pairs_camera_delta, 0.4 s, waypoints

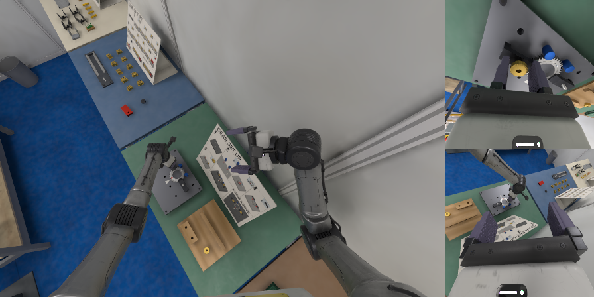R 35 6 508, -87 2 50, -13 -98 -18, 94. L -280 74 957, 1 36 93, 84 51 -20, 37. Base. Camera 990, 0 -36 -93

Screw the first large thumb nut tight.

R: position x=+0 y=+0 z=+0 | L: position x=-1 y=+0 z=+0 rotation rx=+0.0 ry=-0.4 rz=+0.1 grip=-36 | base forward=+0 left=+0 turn_left=+0.0
